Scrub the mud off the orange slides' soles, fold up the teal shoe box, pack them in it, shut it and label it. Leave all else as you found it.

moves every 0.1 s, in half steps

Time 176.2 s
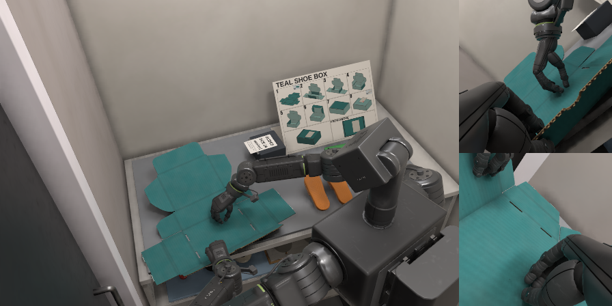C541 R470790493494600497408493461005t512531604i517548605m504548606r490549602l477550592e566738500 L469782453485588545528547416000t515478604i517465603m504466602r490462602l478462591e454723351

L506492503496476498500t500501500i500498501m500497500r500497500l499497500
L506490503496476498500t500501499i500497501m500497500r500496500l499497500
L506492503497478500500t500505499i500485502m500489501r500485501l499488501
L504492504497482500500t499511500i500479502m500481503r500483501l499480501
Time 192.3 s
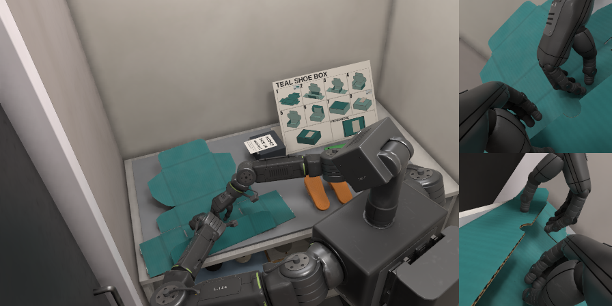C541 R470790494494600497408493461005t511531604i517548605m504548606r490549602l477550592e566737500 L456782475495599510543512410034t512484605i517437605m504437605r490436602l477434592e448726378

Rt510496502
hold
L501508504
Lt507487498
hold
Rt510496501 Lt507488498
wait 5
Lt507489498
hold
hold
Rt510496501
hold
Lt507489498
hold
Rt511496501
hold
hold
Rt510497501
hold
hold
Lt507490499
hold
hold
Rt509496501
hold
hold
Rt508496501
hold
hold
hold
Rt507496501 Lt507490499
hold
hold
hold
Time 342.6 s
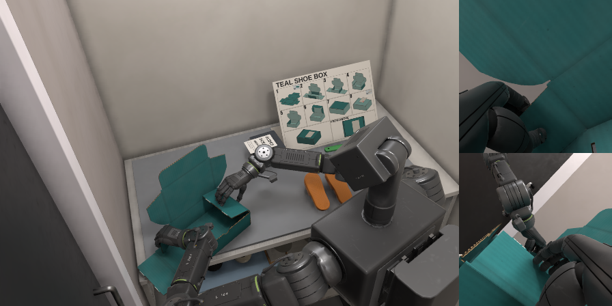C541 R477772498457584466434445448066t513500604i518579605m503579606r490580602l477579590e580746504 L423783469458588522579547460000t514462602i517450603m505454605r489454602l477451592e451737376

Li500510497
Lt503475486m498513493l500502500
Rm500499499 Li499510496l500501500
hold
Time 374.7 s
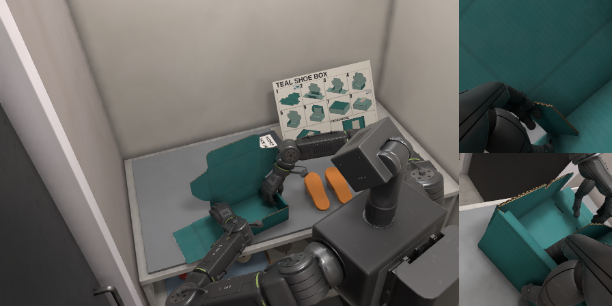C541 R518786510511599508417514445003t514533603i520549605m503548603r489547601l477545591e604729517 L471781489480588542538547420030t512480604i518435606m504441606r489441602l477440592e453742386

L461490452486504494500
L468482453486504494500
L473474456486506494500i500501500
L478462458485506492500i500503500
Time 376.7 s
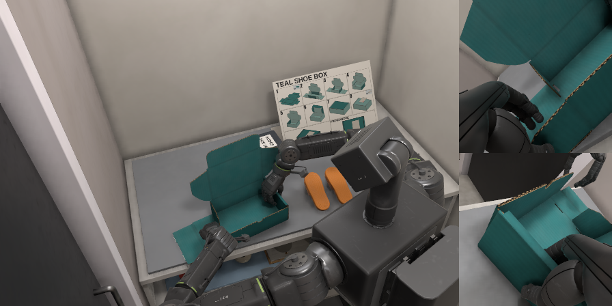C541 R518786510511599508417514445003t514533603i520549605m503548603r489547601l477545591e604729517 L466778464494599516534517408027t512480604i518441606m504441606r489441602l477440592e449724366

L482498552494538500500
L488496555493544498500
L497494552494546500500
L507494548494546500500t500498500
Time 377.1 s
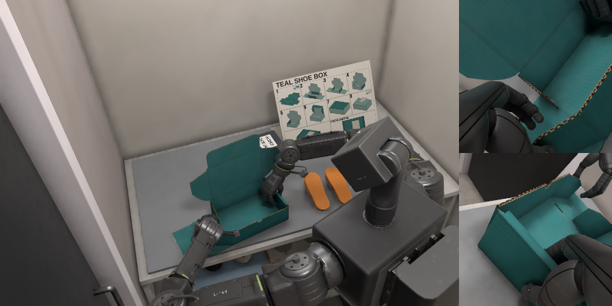C541 R518786510511599508417514445003t514533603i520549605m503548603r489547601l477545591e604729517 L464778472498599513512513401029t513482604i518441606m504441606r489441602l477440592e448723372

L515494546497548500500t500497500
L524494543497548500500
L528494539499550501500t500496500
L533496535500548500500
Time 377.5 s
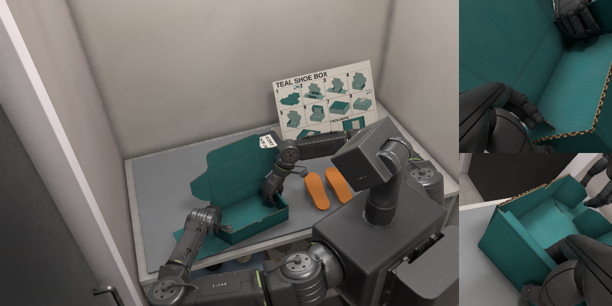C541 R518786510511599508417514445003t514533603i520549605m503548603r489547601l477545591e604729517 L467777479501599510484510402028t513482605i518441606m504441606r489441602l477440592e447722380

L537498531500548500500e500496547
L540498526503548500500t500497500
L543500520504546499500
L545500516506544497500
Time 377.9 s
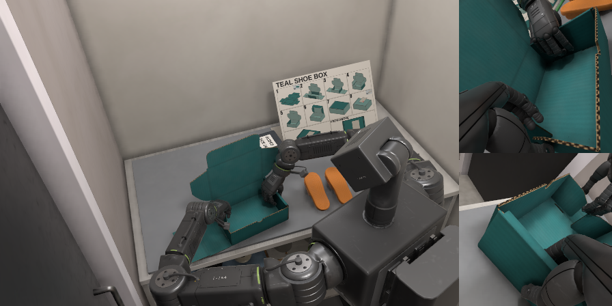C541 R518786510511599508417514445003t514533603i520549605m503548603r489547601l477545591e604729517 L473777483504599510458511410027t512480605i518441606m504441606r489441602l477440592e447722387

L545500513506542497500t500497499
L542500510506538497500t500498499
L542502505504534496500
L541500497504530496500
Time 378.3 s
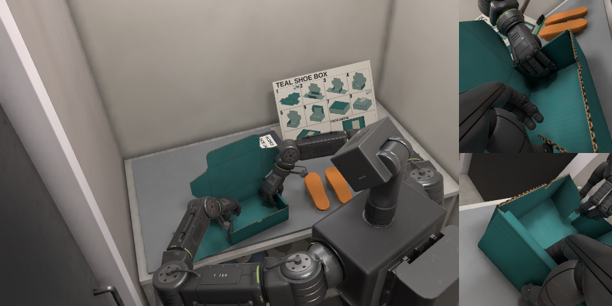C541 R518786510511599508417514445003t514533603i520549605m503548603r489547601l477545591e604729517 L481777485508599512439515422026t512479604i518441606m504441606r489441602l477440592e448725392

L540500493503528497500t501499500
L534500490503524497500
L526500493503518497500t502500500
L517500495
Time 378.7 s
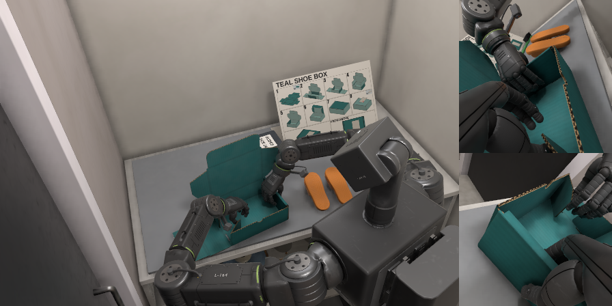C541 R518786510511599508417514445003t514533603i520549605m503548603r489547601l477545591e604729517 L486777484512599513429517432026t512479604i518441606m504441606r489441602l477440592e449727393

hold
L504502499499502499500
hold
hold
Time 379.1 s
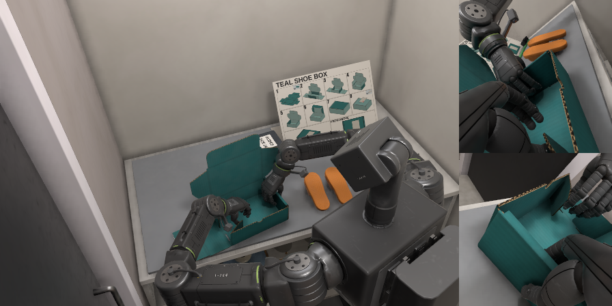C541 R518786510511599508417514445003t514533603i520549605m503548603r489547601l477545591e604729517 L488777484513598512427518433026t513480604i518441606m504441606r489441602l477440592e449727393

L500500500
Lt501500500
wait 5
Lt500501500
hold
hold
hold
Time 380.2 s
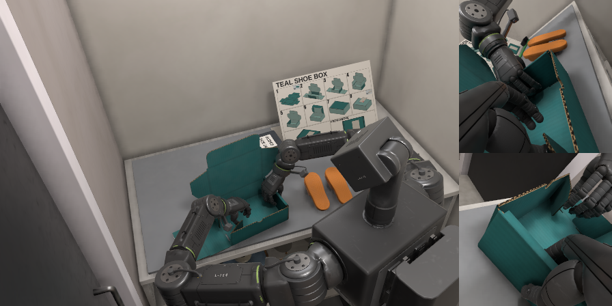C541 R518786510511599508417514445003t514533603i520549605m503548603r489547601l477545591e604729517 L487777484513598512427518433027t512480604i518441606m504441606r489441602l477440592e449727393

hold
hold
hold
hold
hold
hold
hold
Lt500499500
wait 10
Lt501500501
hold
Lt501500500
hold
hold
hold
hold
hold
hold
hold
hold
hold
L492494494t501506500i500496500m500495500r500495500l500495500
L482488489501500499500t501513500i500490500m500489500r500489500l500489500
L468480483t501520499i500485500m500485500r500487500l500485499
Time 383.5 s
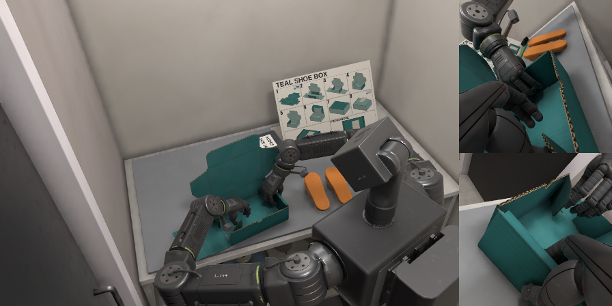C541 R518786510511599508417514445003t514533603i520549605m503548603r489547601l477545591e604729517 L486777483513598512428518433037t513486605i518436606m504436606r489436602l476434592e449727392

L460474480503502497500t501522498i500485500m500485500r500486500l500486498e494486473
L456472478503502497500t501518497r500490500
L454470477504502496500t500506499
L456472473t499496501
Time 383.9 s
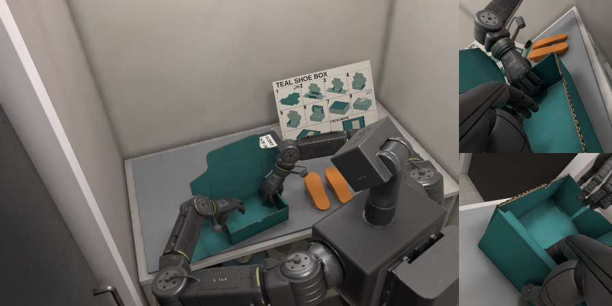C541 R518786510511599508417514445003t514533603i520549605m503548603r489547601l477545591e604729517 L480772480515598514427520435073t514508603i518422606m504422606r489421602l476420590e448725387

L456472467503500494500t499493502
R503512500 L459474456503500494500
R501508501 L461472446506502495500
R501504501 L466474439506502495500
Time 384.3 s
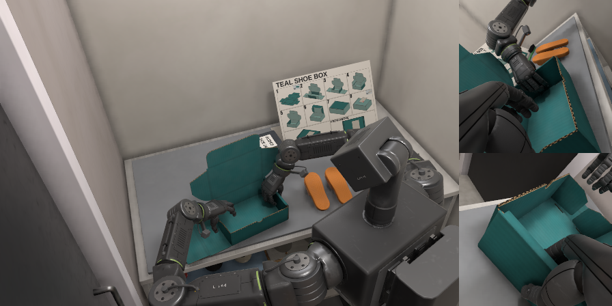C541 R518786510511599508417514445003t514533603i520549605m503548603r489547601l477545591e604729517 L473768473518597516428524435067t513501604i518422606m504421606r489421602l476420590e447724379

R500500503 L471476437506502492500t500499500
R501498504499498501500 L483482434505502493500
R504496507t503531482i496481492r501497499 L491488435505502493500
R508492512497496506500 L506494432505502493500
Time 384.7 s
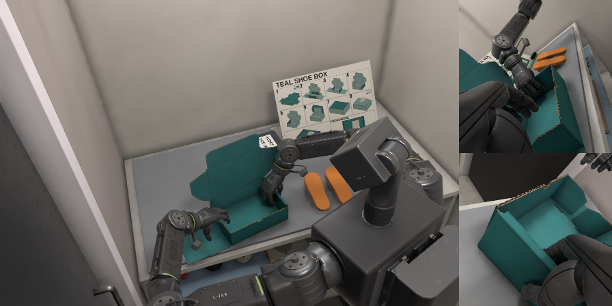C541 R518786510511599507418513445004t515533603i521550605m503548603r490547601l477545591e604729517 L469764462521596520428529437066t513500605i518422606m504421606r489421602l476420590e448722368

R512490513497494508500 L518500431505502493500
R515488513494490511500 L530504426506502492500
R515488513492490512500 L538508424506502492500
R514490515492490512500 L544512421506502492500
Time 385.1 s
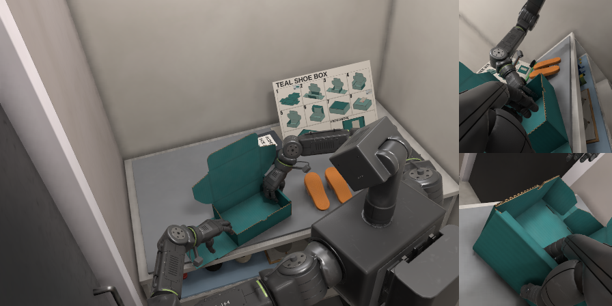C541 R519784512506600505420507441004t515533603i524549605m503548603r490547602l477546591e607730517 L472765451525594523429534439066t513500605i518422606m504421606r489421602l476420590e451718356

R512494516492490515500 L547514421505502493500
R514496515492492515500i492481491l501499500 L547514424505502493500
R514498515489494515500 L544514430503502494500
R514498512487494518500e519512496 L536510442503502494500
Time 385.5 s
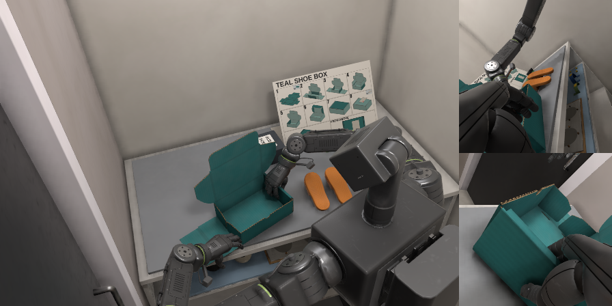C541 R521784515497600500423498437003t515533603i522550606m503549604r490548602l477547591e611732516 L480767438529592526430539440066t513500605i518422606m504421606r489421602l476420590e456713345

R514498512485494519500i494479490m501493497l502498499 L530508456
R512498513482494522500 L518506472503502497500
R512498513482496522500t502529483i495478489 L512502486501502499500
R512500513481496523500
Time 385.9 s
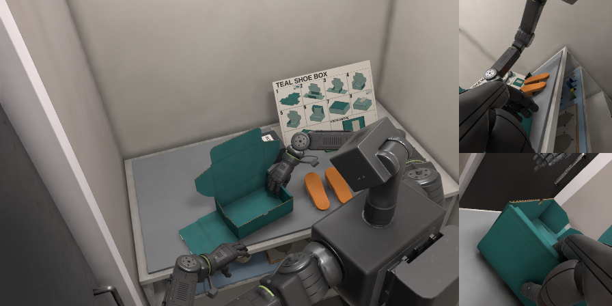C541 R522783517486599490426483435003t515534603i520551606m503549604r490547602l478546591e614735515 L483768433531591527430541441066t513500605i518422606m504421606r489421602l476420590e458710341

R512500513482496522500t502528484r500496498l501500500 L503500497
R511500512484496521500
R509500510485496519500
R508500509488498517500
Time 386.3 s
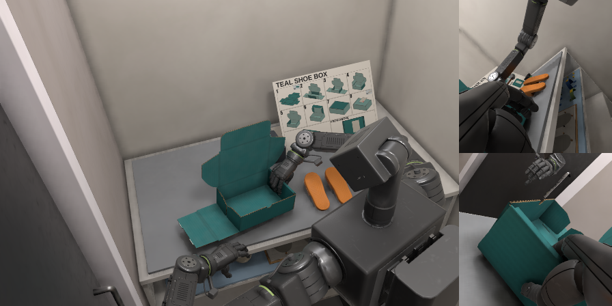C541 R523783519475595480430468436003t515534603i519551606m503549604r490546601l478546591e615739514 L483768432531591527430541442066t513500605i518422606m504421606r489421602l476420590e458710341

R505500506491498514500l499501500
hold
hold
hold
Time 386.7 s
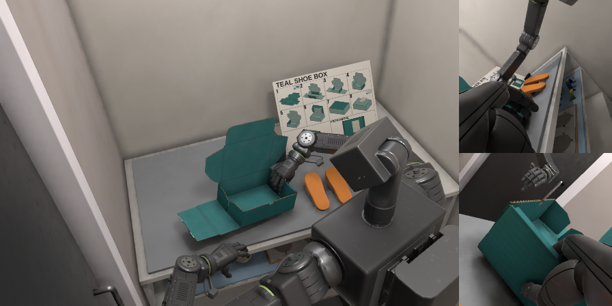C541 R524783519470592476433462437003t515534603i519551606m503549604r490547601l477547591e615741513 L483768432531591527430541442066t513500605i518422606m504421606r489421602l476420590e458710341

R504500499499500501500
hold
hold
R501498499t501528485m501492496
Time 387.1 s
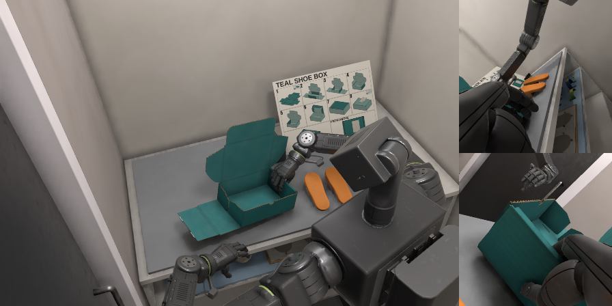C541 R524784519470592476433461437003t515534603i519551606m503549604r490547601l477547591e615741513 L483768432531591527430541442066t513500605i518422606m504421606r489421602l476420590e458710341

R501498499
hold
L504498499
hold
hold
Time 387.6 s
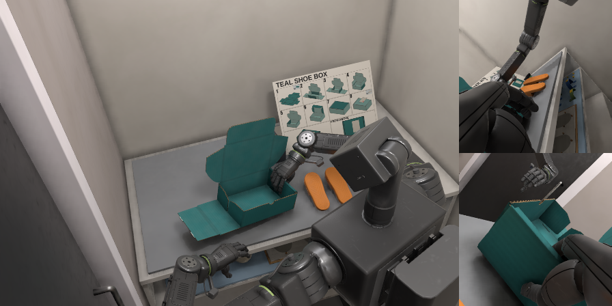C541 R524784519470592476433461437003t515534603i519551606m504549604r490547601l477547591e615741513 L484768432531591527430541442066t513500605i518422606m504421606r489421602l476420590e458710341

hold
R501492499499498501500
R501486499
R499476499498496504500
R499470499498494504500
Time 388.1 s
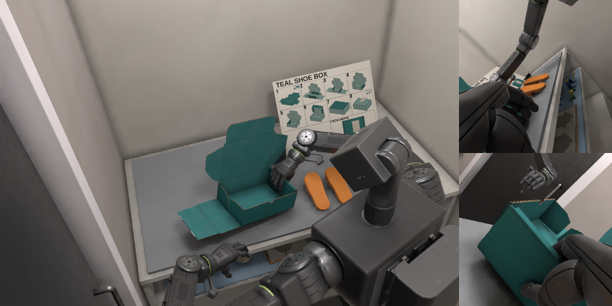C541 R523781519469592475434460436003t515534603i519551606m504549604r490547601l477547591e615741513 L484768432531591527430541442066t513500605i518422606m504421606r489421602l476420590e458710341

R500464500497492506500
R500460500496492504500t500527484m500492495r500497499
R500458500496492504500
R500460500496492504500e490482507
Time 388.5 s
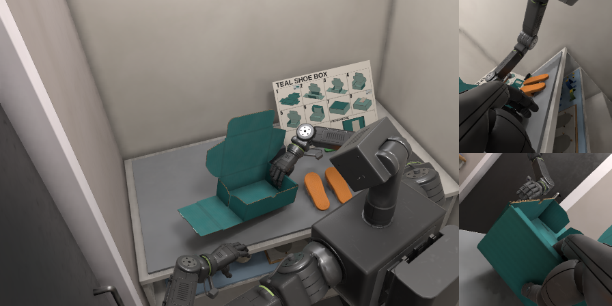C541 R523775519469591471438458434003t515534603i519551606m504549604r489547602l477547591e614739514 L484768432531591527430541442066t513500605i518422606m504421606r489421602l476420590e458710341

R501462499496492504500
R501464499496494504500
R501470499497494503500
R500476500
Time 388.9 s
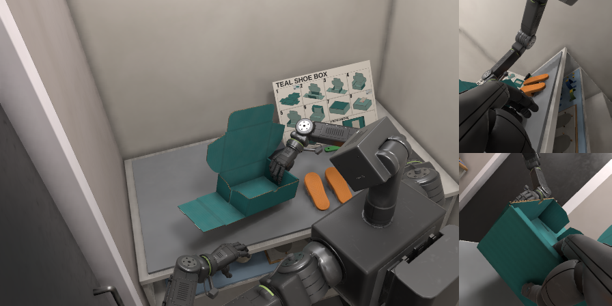C541 R523770519469589468441455433003t515534603i519551606m504549604r489547602l477547591e613736515 L484768432531591527430541442066t513500605i518422606m504421606r489421602l476420590e458710341

R503486500499496501500
R503492500
hold
R501498499
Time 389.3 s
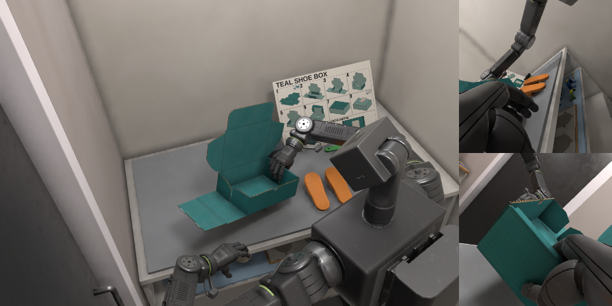C541 R523768519469589467442455432003t515534603i519551606m504549604r489547602l477547591e612736515 L484768432531591527430541442066t513500605i518422606m504421606r489421602l476420590e458710341

Rt500527485m499491495r501496499
hold
L496504501
L484512509503500497500
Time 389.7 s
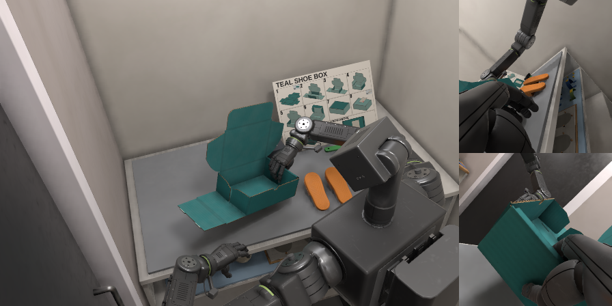C541 R523768519469589467442455432003t514534603i519551606m502549603r489547602l477547591e612736515 L483768433531591527430541442066t513500605i518422606m504421606r489421602l476420590e458710341

Rt501526486m502492496r501495498 L468524519504502496500
L455534525505502493500
L446538533505502493500
L443534539506502495500
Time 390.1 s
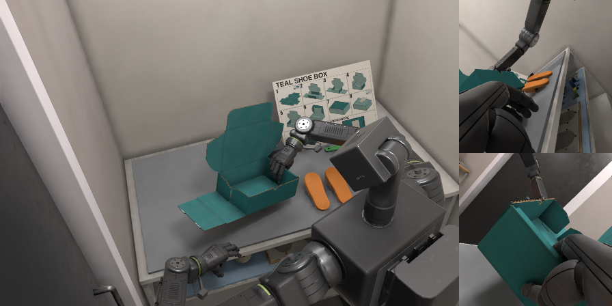C541 R523768519469589468442455432003t515534603i519551606m504549604r490546602l477547591e612736515 L476774437535589529431545444066t513500605i518422606m504421606r489421602l476420590e455715346

L443526544e478536556
L444516552
L445508559
L445504564
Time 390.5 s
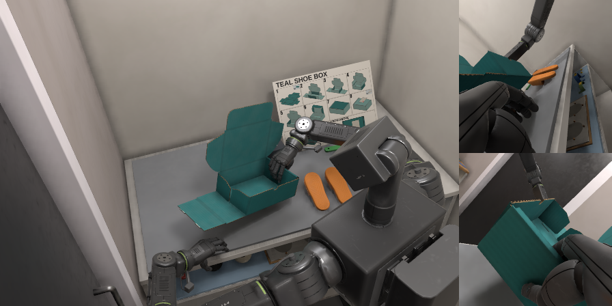C541 R523768519469589468442455432003t515534603i519551606m504549604r490546602l477547591e612736515 L466777446536588530431547445066t513500605i518422606m504421606r489421602l476420590e452721356

R503500500 L446502569
R504504499501500501500 L448500570
R503512497 L454500562
R503520497503502500500 L464500552
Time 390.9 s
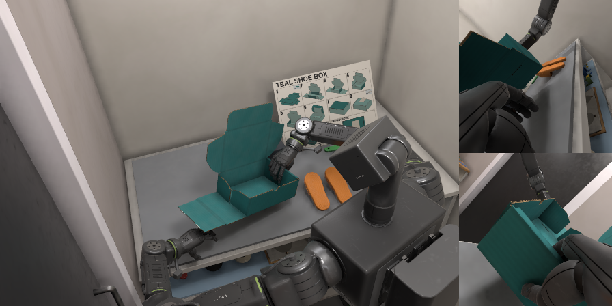C541 R523770519469589468442455432003t515534603i519551606m504549604r490546602l477547591e612736515 L457778457536588530431547445066t513500605i518422606m504421606r489421602l476420590e449726367

R503530497504502499500 L474498537e494508546
R501538499506502497500
R501542499507502496500
R500546500509502495500 L500498500500500500500
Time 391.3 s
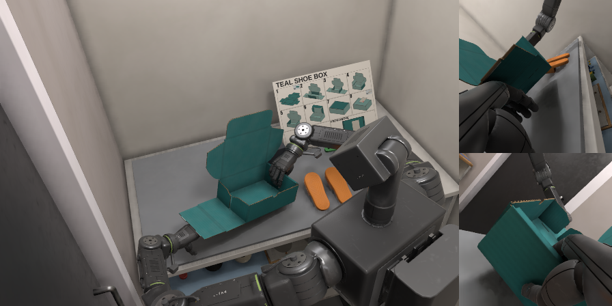C541 R523776519470591472440459431003t515534603i519551606m504549604r490546602l477547591e612738514 L454778461536588530431547445066t513500605i518422606m504421606r489421602l476420590e449727373

R501544501512502495500
R503544500512502495500
R503538500512502495500 L503498500
R501530499512502492500
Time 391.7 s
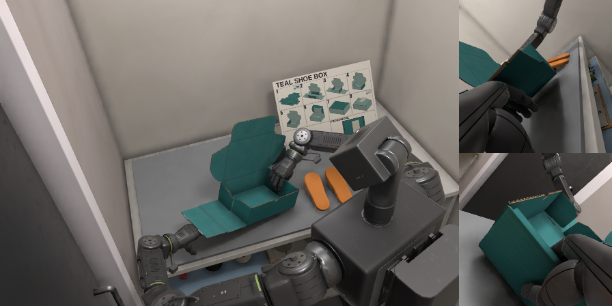C541 R523784520473594477438465430003t514533603i519550606m504548603r490546602l477547591e611740513 L454777461536588530431547445066t513500605i518422606m504421606r489421602l476420590e449727373

R500520497513502491500
R499512496515502486500
R499508496518502484500e490478509
R497504494519500480500t500528485i497480490 Lm500500499
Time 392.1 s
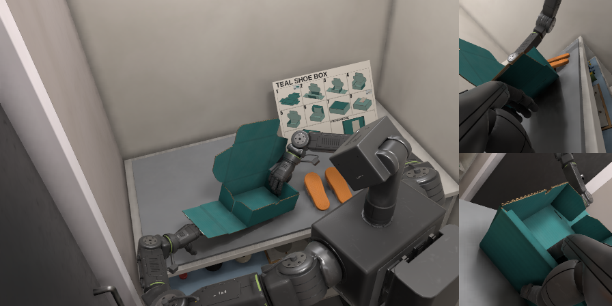C541 R523786520480597486435476428003t514533604i519550605m504548603r490545601l477547591e611739514 L454777461536588530431547445066t513500605i518422606m504421606r489421602l476420590e449727373

R495504494522500477500
R495506494522500477500
R493506493521500475500t500529484i496482492r500498499
R495508491519500477500
